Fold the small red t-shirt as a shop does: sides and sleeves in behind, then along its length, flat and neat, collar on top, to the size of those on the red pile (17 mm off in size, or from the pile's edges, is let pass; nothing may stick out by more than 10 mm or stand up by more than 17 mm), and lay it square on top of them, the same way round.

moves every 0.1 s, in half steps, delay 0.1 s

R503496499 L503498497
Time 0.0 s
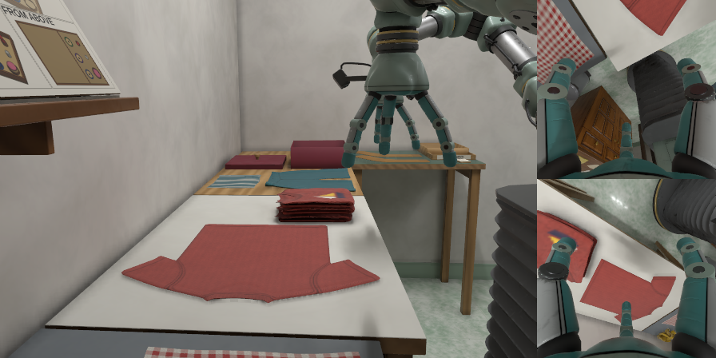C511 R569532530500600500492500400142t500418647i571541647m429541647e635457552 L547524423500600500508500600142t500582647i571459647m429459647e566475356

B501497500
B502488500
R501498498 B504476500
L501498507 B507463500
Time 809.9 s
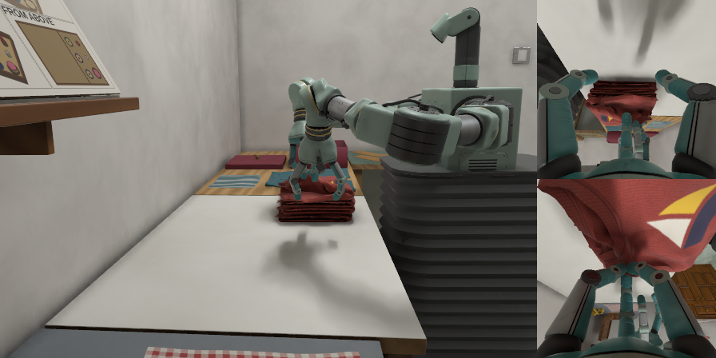C511 R524557566497593463579480443003t500492648i508504648m491505649e547523653 L529560528501593537412519457089t500553646i546474646m454474646e564519448

R512490523481500503500
R514490524479500502500
R513488525479500502500e522544543
R513488525479500502500
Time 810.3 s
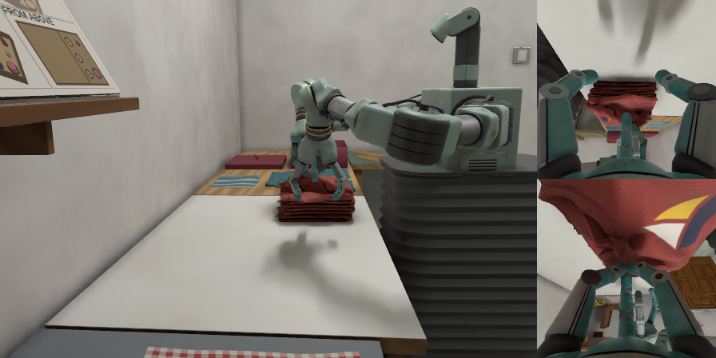C511 R526556569496589454580475445003t500492648i508504648m491505649e550528660 L529560528501593537412519457089t500553646i546474646m454474646e564519448

R513488525479500502500
R514490524479500502500
R514490522479498502500
R513492521482498501500
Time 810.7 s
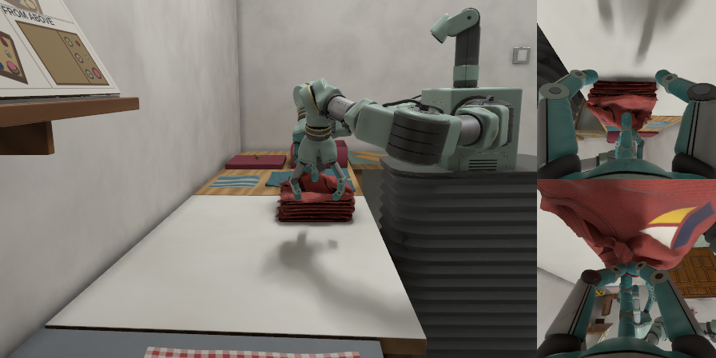C511 R528554573495583445580470448002t500492647i508504648m491505649e554534666 L529560528501593537412519457089t500553646i546474646m454474646e564519448

R512492518484500502500
R509492515487500501500
R508492512488500501500
R505494509
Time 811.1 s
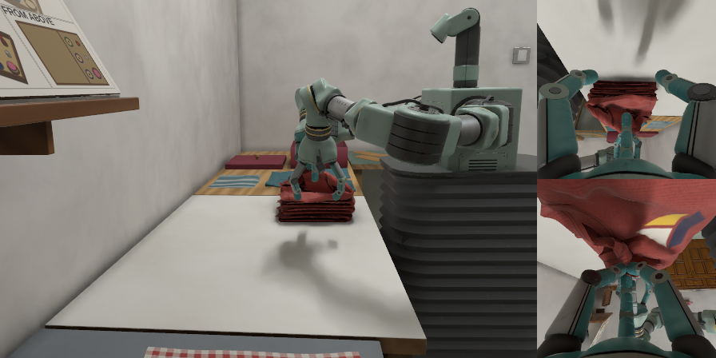C511 R529553575495578438580466451002t500492647i508504648m491505649e557538670 L529560528501593537412519457089t500553646i546474646m454474646e564519448

hold
hold
hold
hold
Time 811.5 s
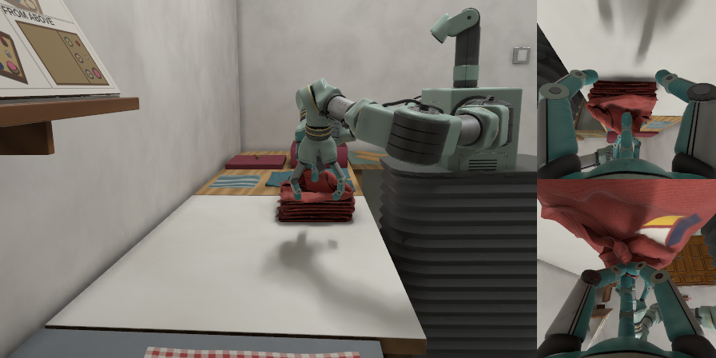C511 R529553576494577436580465452002t500492647i508504648m491505649e558539671 L529560528501593537412519457089t500553646i546474646m454474646e564519448

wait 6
R504498502 L501498507t500495500i496502500m504502500
L499498513502500501500t500487500i489506500m511506500
L498498519
R505496502 L497498523503500499500t500488500i489506500m510506500
L497498527t500489500i490506500m510506500
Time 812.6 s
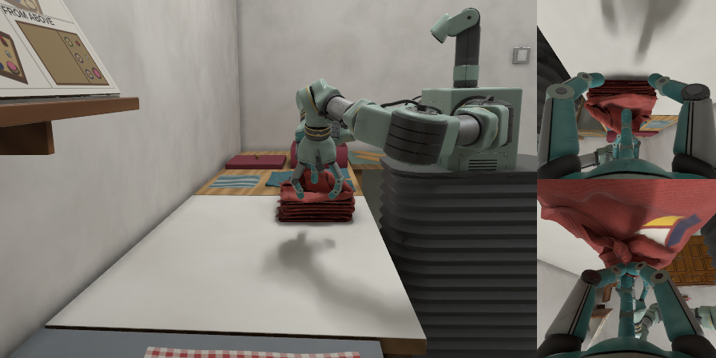C511 R529553576494577436580465452002t500492647i508504648m491505649e558539671 L528560530501593538412519457065t500540646i535480646m465480647e563519449

R506496501498500499500 L496498529503500499500t500489500i490506500m510506500
R506498501 L495498531t500489500i490506500m510506500
R506498501 L494496532504498502500t500489500i490506500m510506500
R505498502 L493496534504498502500t500495500i495502500m505503500
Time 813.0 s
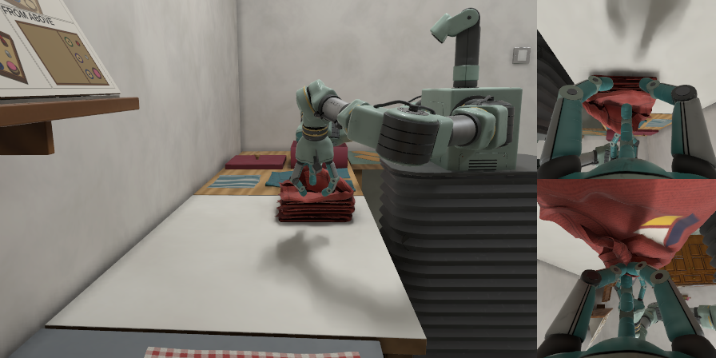C511 R530553576495576436580465452002t500492647i508504648m491505649e558539671 L527560534502592539412520457041t500528646i525486646m475486647e561520451

R505498502 L494496537504498500500t500494498i492504497m508505497
R505498502497500501500 L495498540504500500500t500498500i498501500m503501500
R506498501 L495498541504500500500t500496499i495503498m506503498
R506498501 L495498541504500500500t500489496i487508494m514508494
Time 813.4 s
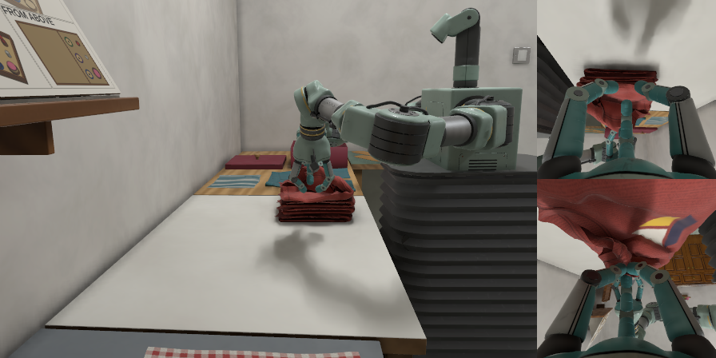C511 R531553576495576435580464452002t500492647i508504648m491505649e559539672 L526560540502591541412521457026t500521646i518489645m482490646e557520455

R508496501 L495498541504500500500t500501500i500500501m501500500
L495498541504500500500t500494498i492505497m508505497
R508496501 L495500541t500504503i506497504m493496504
R506498501498500499500 L495500541504500502500t500498500i497502499m503502499
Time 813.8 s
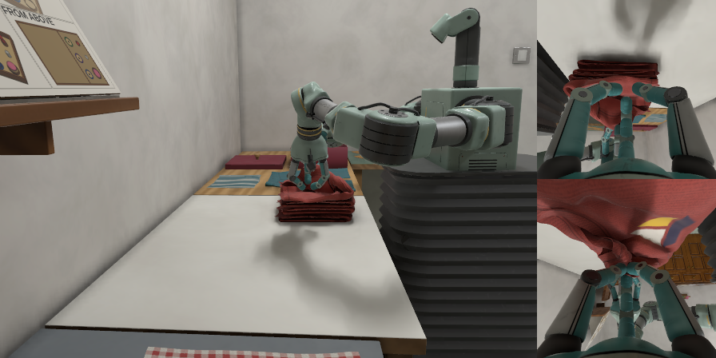C511 R531553576494575435580464452002t500492647i508504648m491505649e559539673 L525560546502590543412522458012t500516644i512493643m489494643e554521459

R506498501 L495500541504500502500t500504502i506497503m494496503
R506498501 L495502540
L495504540504500500500
R508498501 L495508535t500501501
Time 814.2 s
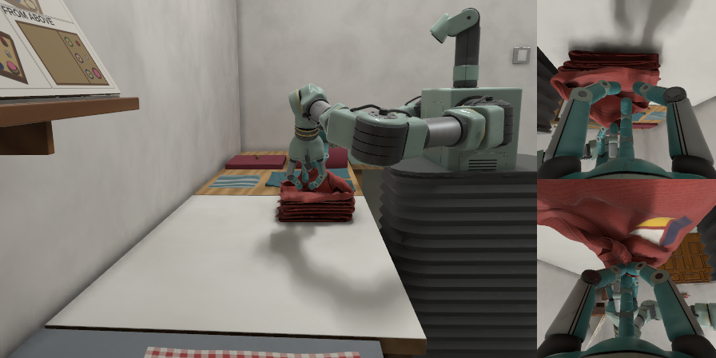C511 R532553576495575434580464452002t500492647i508504648m491505649e559540673 L524561553502590544412522458022t500519646i517491646m484490646e551522464

L496510533
R505498502497500501500 L497510531502500501500
R505498502 L498510530502500501500
L499510528
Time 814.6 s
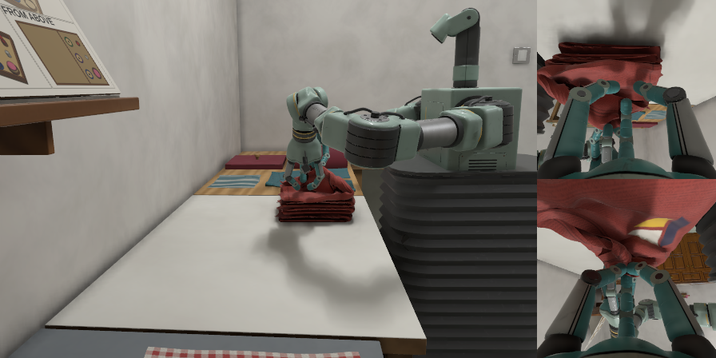C511 R532553576495575434580464453002t500492647i508504648m491505649e559540673 L523562557502589545412523458023t500520647i517490646m483490646e549523467

L498508523
R504496500 L499508522502498501500
L498506519
R504496500 L501504513502500501500
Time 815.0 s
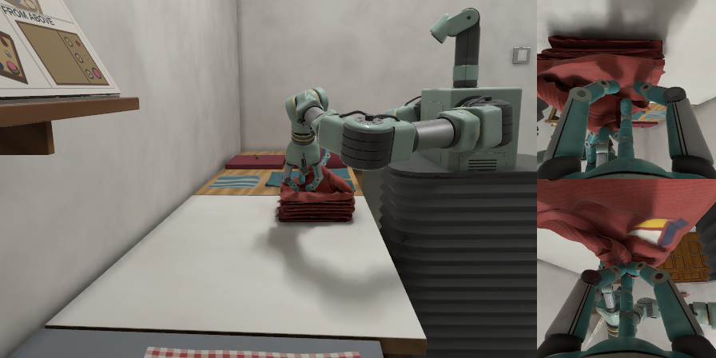C511 R533553576495574433580463453002t500492647i508504648m491505649e560541674 L522564561502589546412523458023t500520647i517490646m483490646e547524470

L501502507502500501500
hold
hold
hold
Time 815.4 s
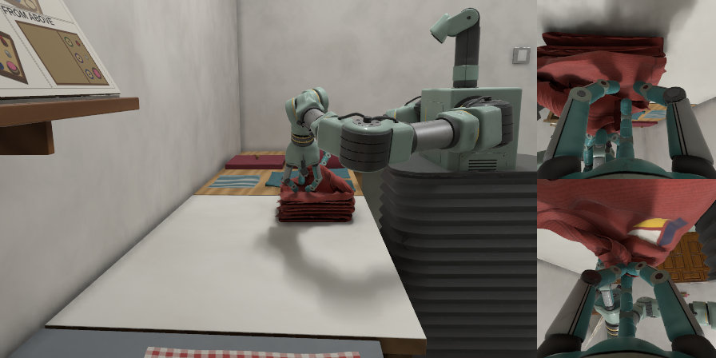C511 R533553576495574433580463453002t500492647i508504648m491505649e560540674 L522565562501588547412523458023t500520647i517490646m483490646e547525471

hold
hold
R503498499 L503496499
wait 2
L501498498
R503498499i470483475 L503502499
L503504499
L503506499
L502506501
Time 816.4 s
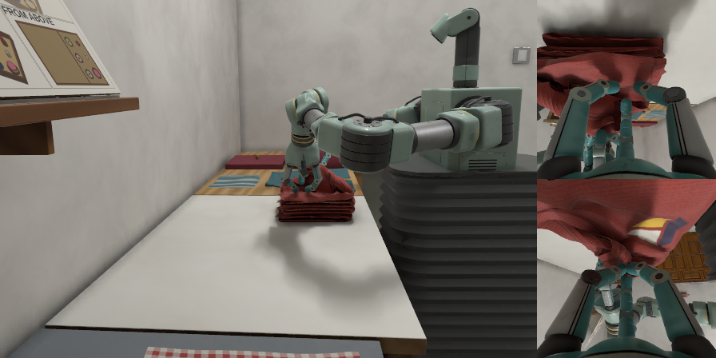C511 R533553576495574433580463453002t500492647i508504648m491505649e560540674 L522565562501588547412523458023t500520647i517490646m483490646e547526470

L502506501
L502506501
L502506501
L502506501
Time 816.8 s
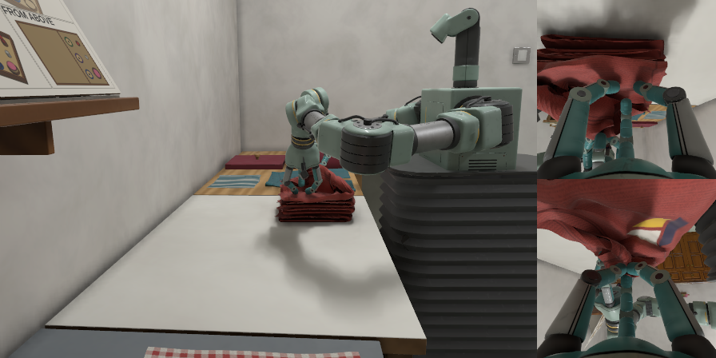C511 R533553576495574433580463453002t500492647i508504648m491505649e560540674 L522566562501588547412523458023t500520647i517490646m483490646e547527470

L502506501
L504506502
L504506500
L504508500
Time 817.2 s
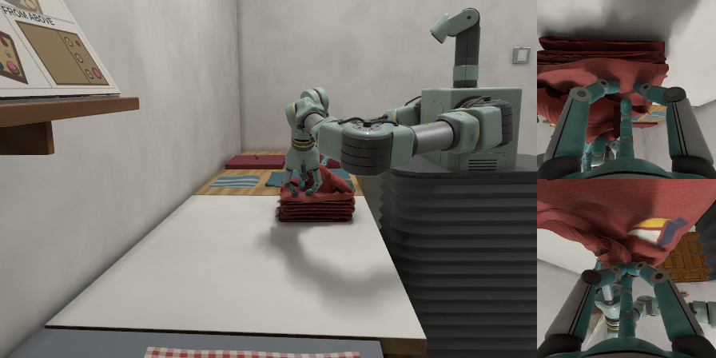C511 R533553576495574433580463453002t500492647i508504648m491505649e560540674 L522568562501588547412523458023t500520647i517490646m483490646e547528470

L503508499
L502508501
L502508501501502498500t500501500
L502508501
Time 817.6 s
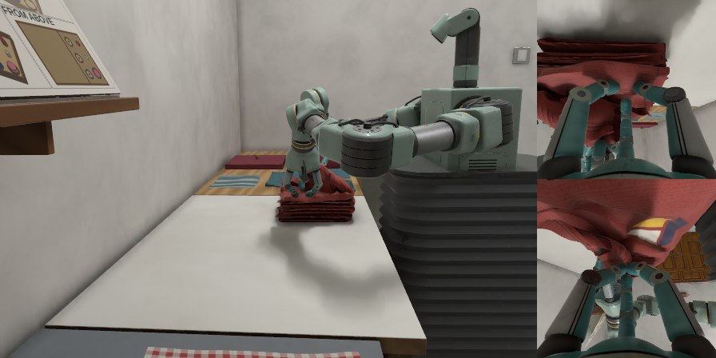C511 R533553576495574433580463453002t500492647i508504648m491505649e560540674 L522569562501588547412523458023t500519646i517490646m483490646e547528470

L503496499500500500500t500502501
hold
Lt500503502
Li501500501
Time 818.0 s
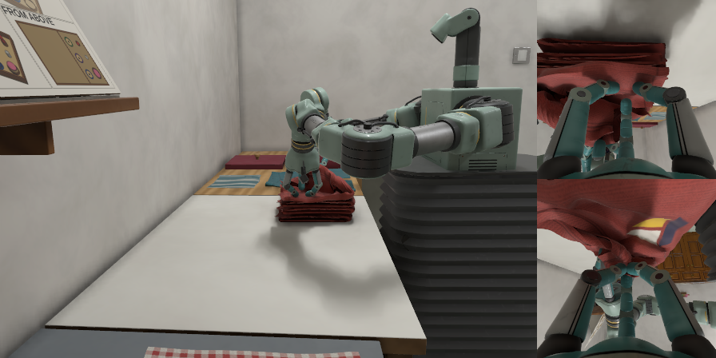C511 R533553576495574433580463453002t500492647i508504648m491505649e560540674 L522568562501588547412523459023t500519646i517490646m483490646e547528470

hold
L502500501
L502500501501502498500
Lt500503500
L503502503
L502502505t500503501
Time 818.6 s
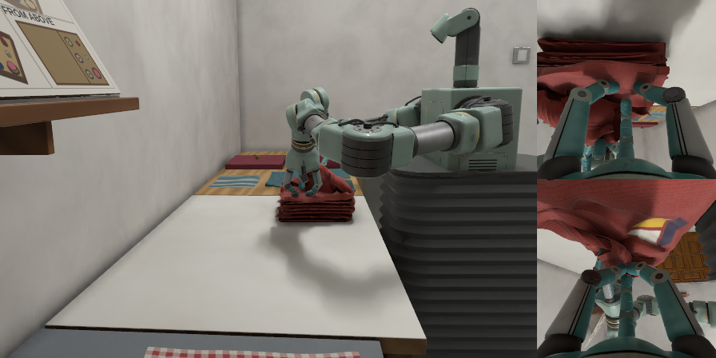C511 R533553576495574433580463453002t500492647i508504648m491505649e560540674 L522568562501588547412524459023t500520647i517490647m483490646e547528470

L504502506
L503502508
L502502510
L504502511
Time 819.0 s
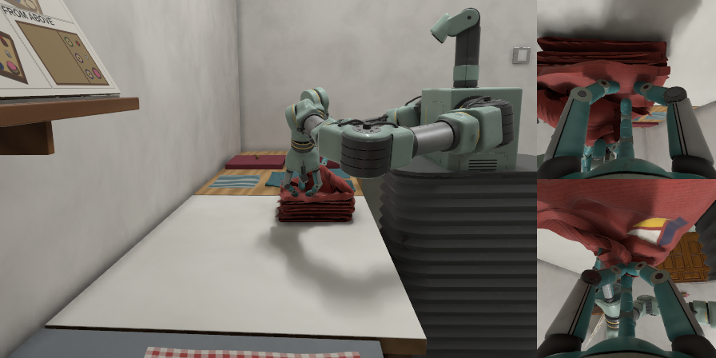C511 R533553576495574433580463453002t500492647i508504648m491505649e560540674 L522568563502588547412524459024t500520646i517490647m483490646e547528471

L503502512
L503502512i500499500
L503502512t500502501
L503502512
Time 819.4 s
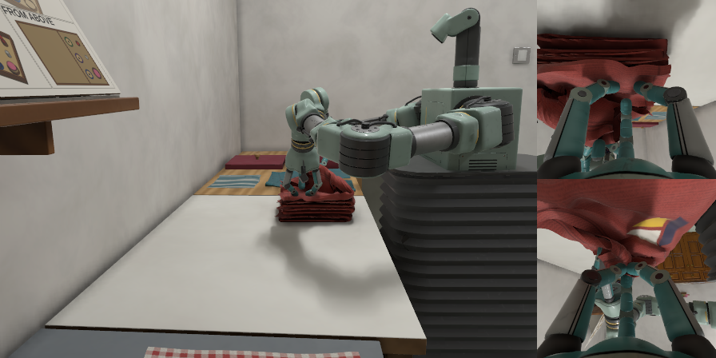C511 R533553576495574433580463453002t500492647i508504648m491505649e560540674 L522568564502588547412524459024t500520646i517490647m483490646e547528472

L505502513
L505502513
L505502513
L504502511
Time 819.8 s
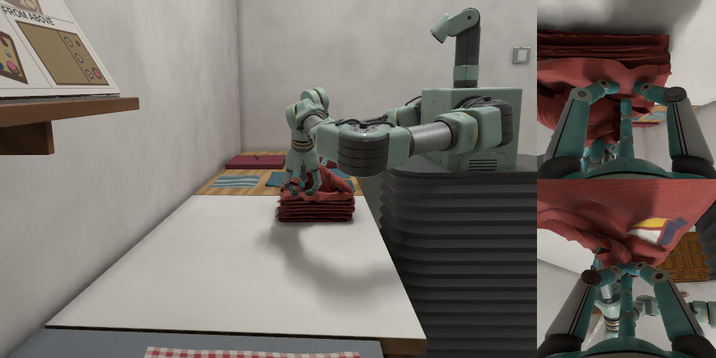C511 R533553576495574433580463453002t500492647i508504648m491505649e560540674 L522568565502588547412524459023t500520646i517490647m483490646e546528473

L504502511
Li501499499
L503502508
Li501499500
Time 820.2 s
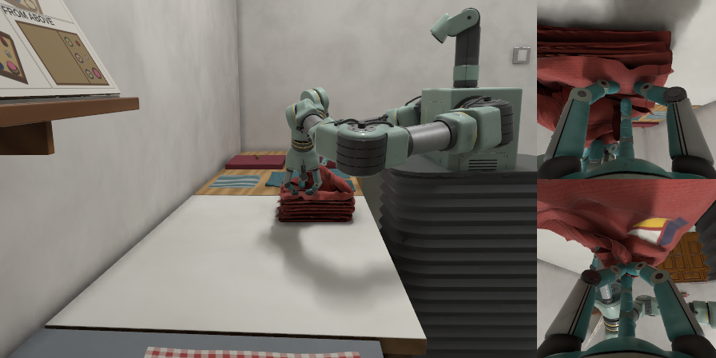C511 R533553576495574433580463453002t500492647i508504648m491505649e560540674 L522568567502588547412524459024t500520646i517490646m483490646e545528474

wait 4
Li500500501
hold
hold
Lt500502502
hold
hold
Lt500502501
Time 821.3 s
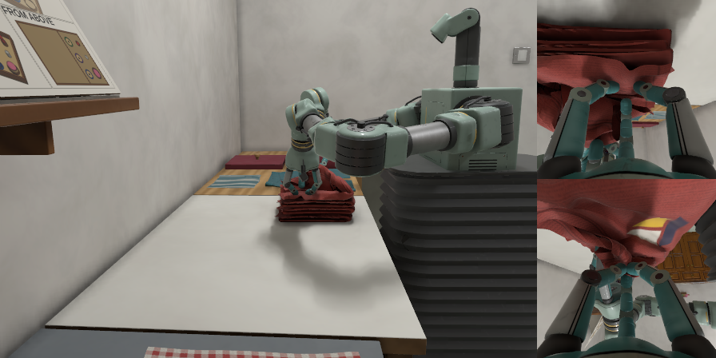C511 R533553576495574433580463453002t500492647i508504648m491505649e560540674 L522568567502588547412524459023t500520647i517490647m483490646e545528474

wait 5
Lt500503500
hold
hold
L504498502
L504494502
L504488502t500502501
L502484501
L503480499
